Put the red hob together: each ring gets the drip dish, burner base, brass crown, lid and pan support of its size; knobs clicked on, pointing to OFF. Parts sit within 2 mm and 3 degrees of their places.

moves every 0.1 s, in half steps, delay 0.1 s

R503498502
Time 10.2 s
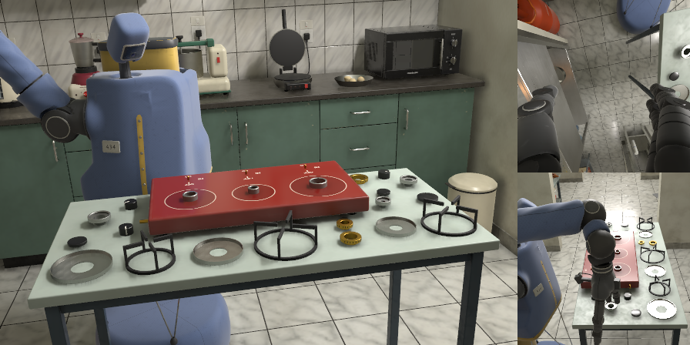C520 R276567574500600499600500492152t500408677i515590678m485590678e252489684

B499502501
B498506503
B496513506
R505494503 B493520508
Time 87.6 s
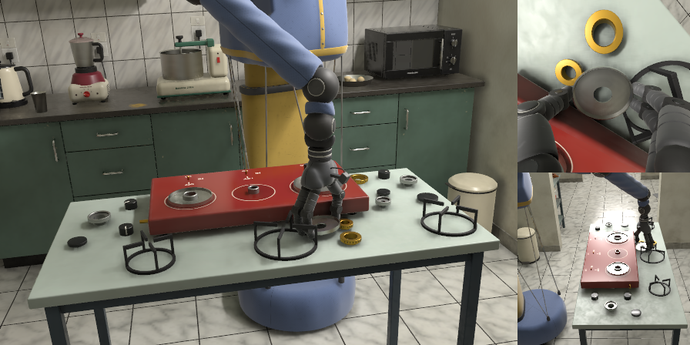C520 R535649564501600501427501431095t500438677i515555678m485556678e464496616

hold
hold
R501492503
R502488501
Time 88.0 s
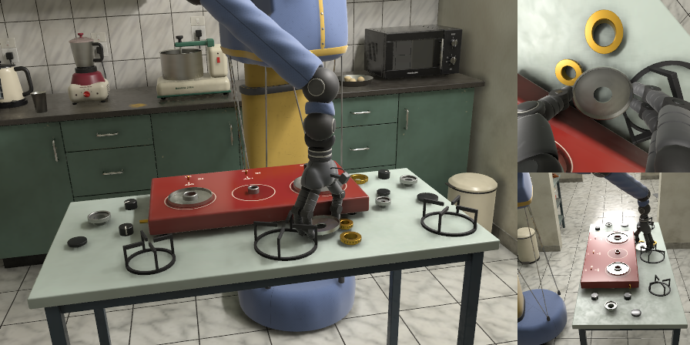C520 R535649564501600501427501431095t500439676i515555678m485557678e464496616

R502480501
R500472500
R500462500
R502456501
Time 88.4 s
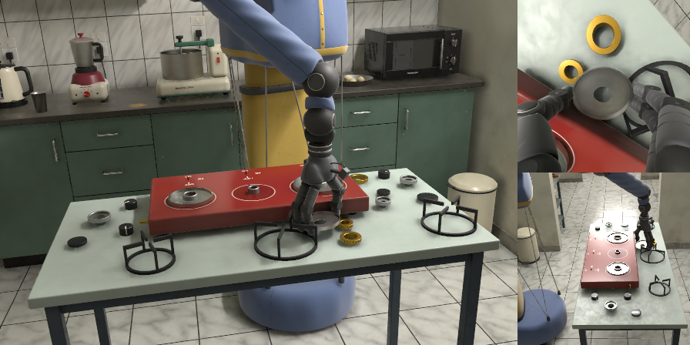C520 R535645564501600501427501431095t500439676i515555678m485557678e463494616

R503448502
R503442502
R503436504
R499436506
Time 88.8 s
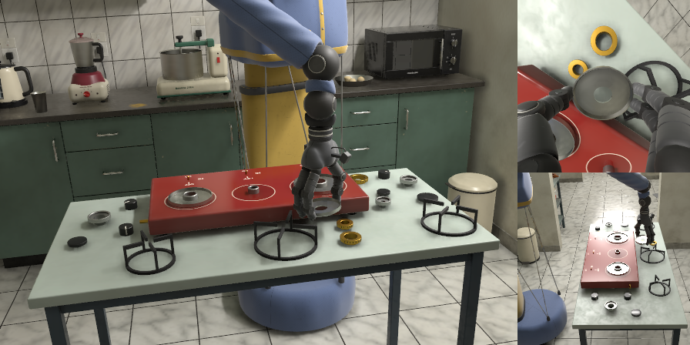C520 R535635564501600500427501431095t500439676i515555678m485557678e461488616

R487440515
R470452525
R458470534
R452488540
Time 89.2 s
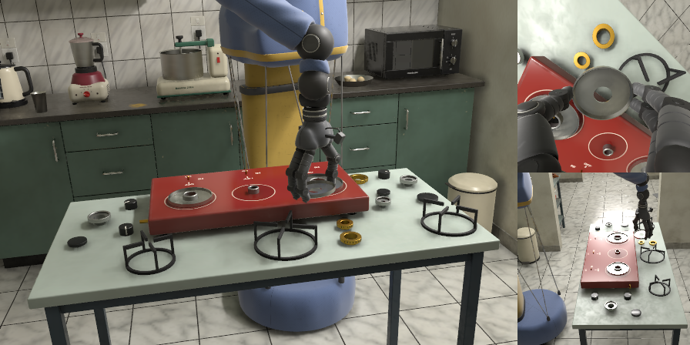C520 R531624567501600500427501431095t500439676i515555678m485557678e454480618

R449498542
R449498542e451496514
R449498542
R448498544
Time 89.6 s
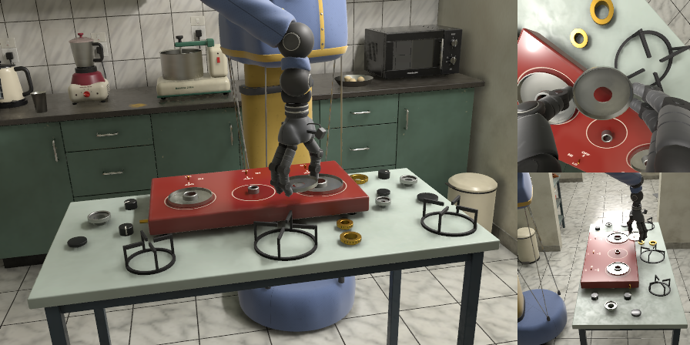C520 R520624576501600500427501431095t500439676i515555678m485557678e442478621

R450498545
R450498545
R450498543e437522522
R450496541e433528525
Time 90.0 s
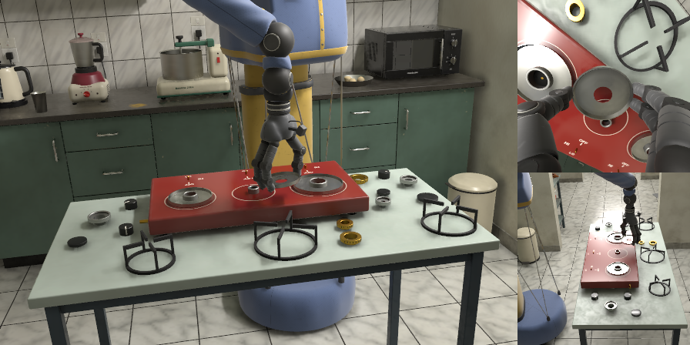C520 R510624585501600500427501431095t500439676i515555678m485557678e429478626

R450498541
R450498541
R451500542e442522529
R453500538e441532531
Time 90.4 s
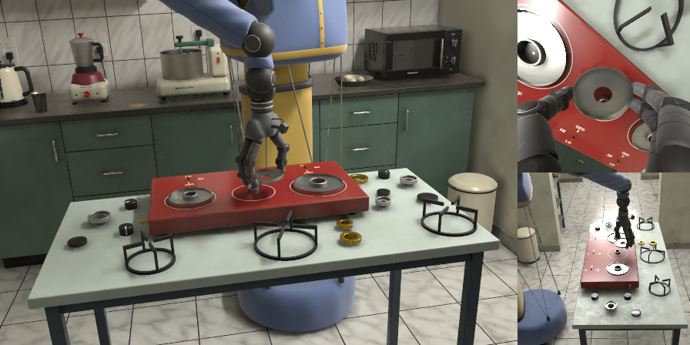C520 R499624593501600500427501431095t500439676i515555678m485557678e416481632

R461506533e453532526
R470510525e470516517
R481518517
R493516508
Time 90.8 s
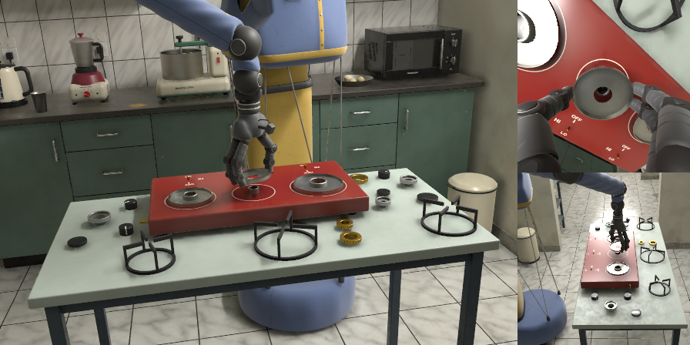C520 R491626599501600500427501431095t500439676i515555678m485557678e406486638

R500516504
R501508503
R501502503
hold
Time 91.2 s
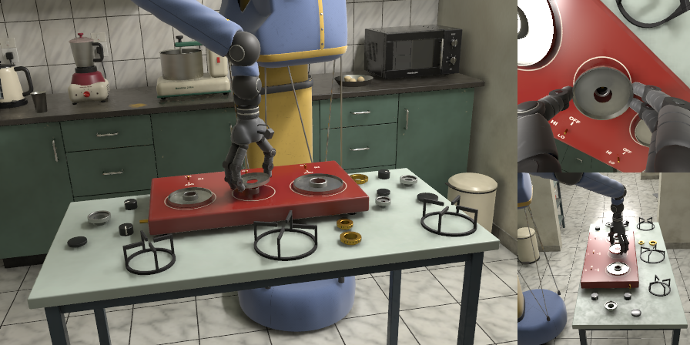C520 R491630600501600501427501431095t500439676i515555678m485557678e406487638

hold
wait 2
R503500502
R503502502
R503504502
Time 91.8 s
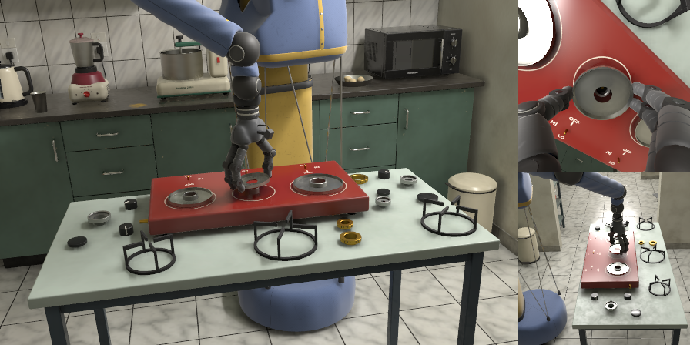C520 R491630600501600501427501431095t500439676i515555678m485557678e406488638

R503506502
R505506503
R505502503
R503500504
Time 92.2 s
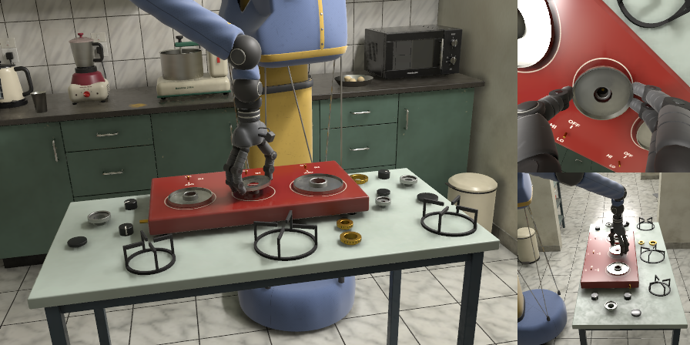C520 R491632600501600501427501431095t500439676i515555678m485557678e407489637

hold
hold
R501496503
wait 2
R501498503
R501502503
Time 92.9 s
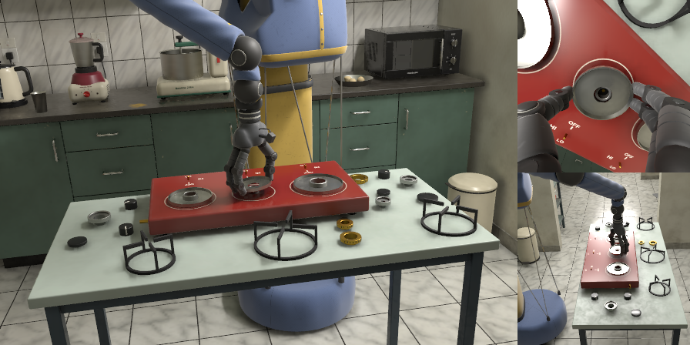C520 R492632600501600501427501431095t500439676i515555678m485557678e407489637

R498504503
R498504503
R498502503
R500502504
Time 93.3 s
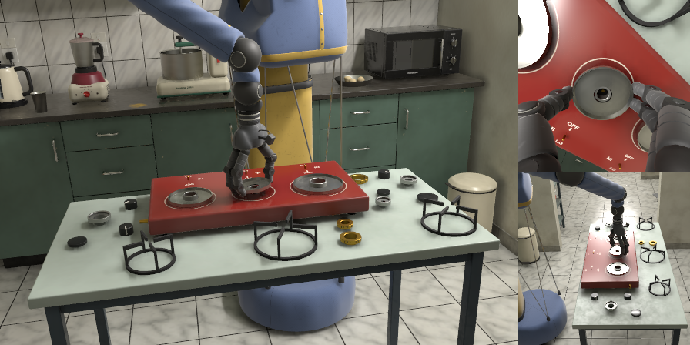C520 R491633600501600501427501431095t500439676i515555678m485557678e407490637

R501504503
R501504503
R501504503
R501502503
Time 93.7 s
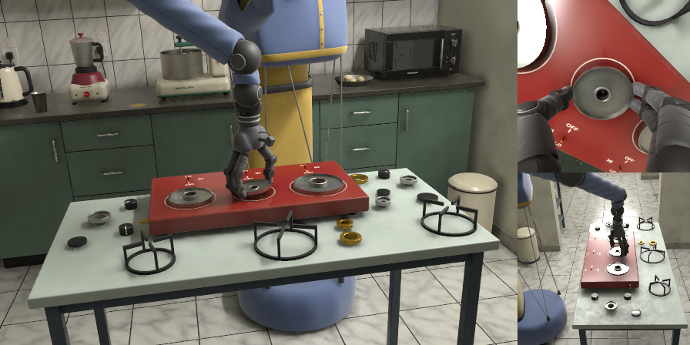C520 R491635600501600501427501431095t500439676i515555678m485557678e407490637

R501504503
R501496503
hold
hold
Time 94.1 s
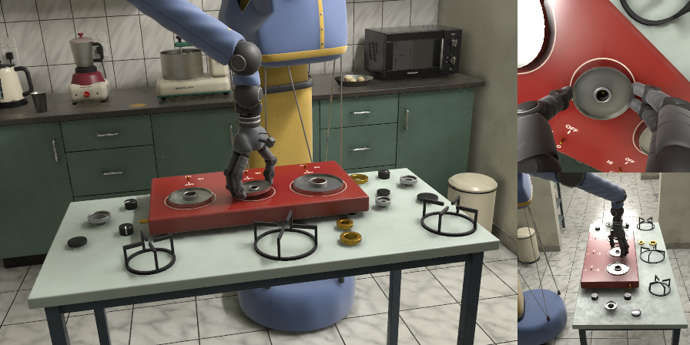C520 R491635600500600500427500431095t500439676i515555678m485557678e408491637

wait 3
Rt500512500i500491499m500489499
Rt500504500i500497500m500496500
Rt500499500i500501500m500501500
Rt500498500i500502500m500502500
